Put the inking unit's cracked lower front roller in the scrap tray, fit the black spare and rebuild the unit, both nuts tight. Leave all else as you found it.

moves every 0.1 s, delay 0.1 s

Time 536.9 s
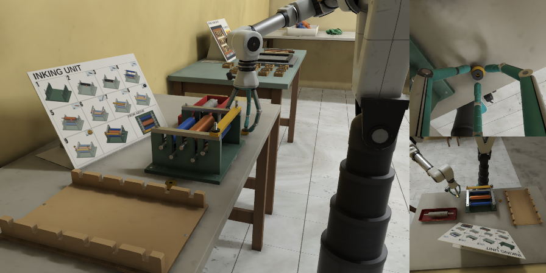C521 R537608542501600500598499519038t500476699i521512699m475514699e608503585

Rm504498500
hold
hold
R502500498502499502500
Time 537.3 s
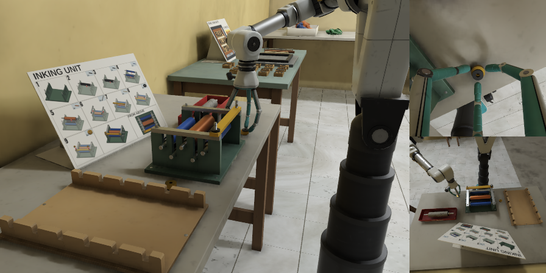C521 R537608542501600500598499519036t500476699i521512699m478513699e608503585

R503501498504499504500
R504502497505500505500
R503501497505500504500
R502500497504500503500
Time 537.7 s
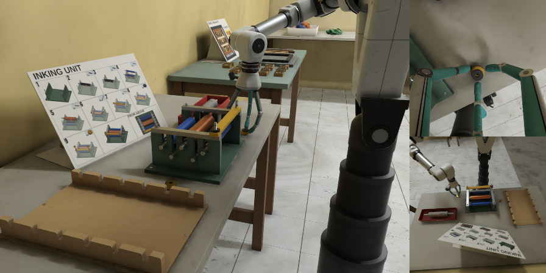C521 R538609542496600505598503520036t500476699i521512699m479512699e609503585

hold
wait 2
Rt500502500i498499500m502499500
Rt500505500i496498500m504498500
Rm504498500
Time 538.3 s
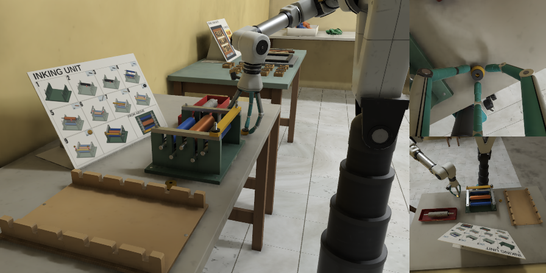C521 R538609542494600507598504520034t500477699i520511699m480512699e608503585

Rt500504500i496498500m504498500
Rt500504500i496498500m504498500
Rt500504500i496498500m504498500
Rt500499500i496497500m504498500
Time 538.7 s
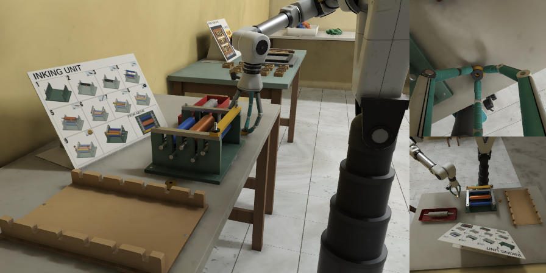C521 R538609542494600507598504520023t500482699i516509700m484509699e608503585

Rt500502499i497498499m502498499
Rt500506498i492496497m507496497
R500500499t500508498i491495497m508495497
Rt500507498i491495497m509495497
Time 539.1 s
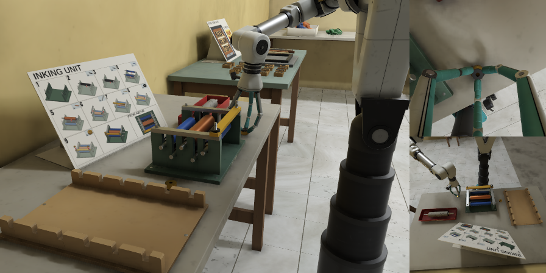C521 R538609542494600507598504520019t500485699i513508699m486508699e609503585

Rt500507498i490494497m510494497
Rt500508498i489493496m511493496
Rt500509497i487493495m513492495
hold
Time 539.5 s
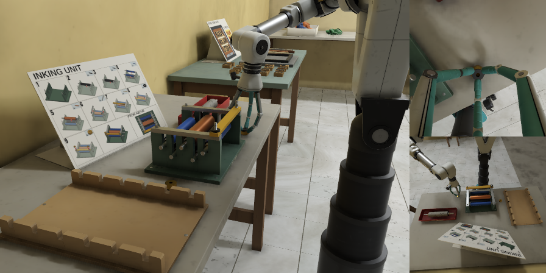C521 R538609542494600508598504520018t500486698i513507699m486508699e608503585

hold
R501497499t500507498i489494496m511493496
R501494499t500506499i490495497m510494497
R501494499i491495497m509494497
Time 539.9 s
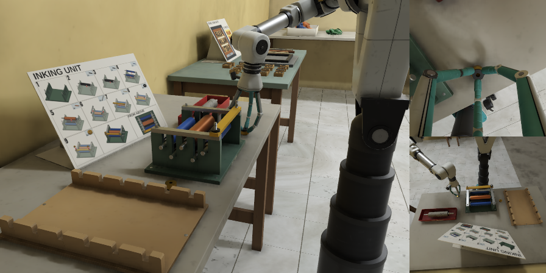C521 R538609542494600507598504520018t500485699i513507699m486508699e609503585

Rt500505498i492496497m509495497
Rt500505498m509495497
hold
Ri493497498
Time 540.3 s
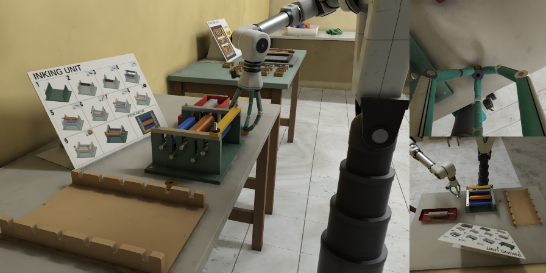C521 R538608542494600507598504520018t500485698i513507699m486508699e609503585

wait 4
Rm508495497
hold
hold
hold
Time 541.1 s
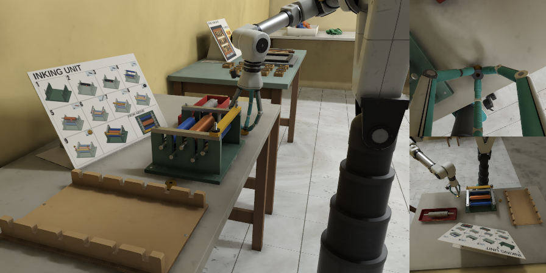C521 R538608542494600507598504520018t500485698i513508699m486508699e609503585

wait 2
R500493498
R499486498499500499500
R499477498498500498500
R499470498498500498500
R499463497497500497500
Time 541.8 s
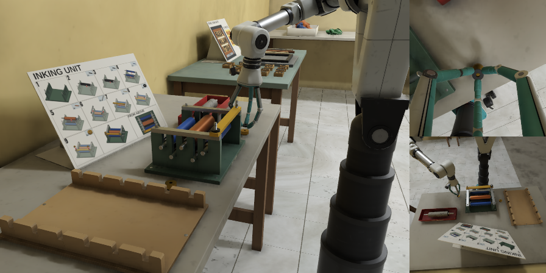C521 R538603542496600506598503520018t500485698i513508699m486508699e610502585

R500457495497500497500
R499454493497500497500
R497454489497500497500
R494457482
